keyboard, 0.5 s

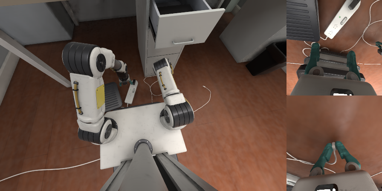R 235 922 425, -1 100 1, 81 1 -59, 6. L -137 670 381, 0 100 0, 98 0 18, 72. Camera 957, 0 92 39, 100 0 0

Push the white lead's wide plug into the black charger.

R> a49 r54 w19 q4 x6
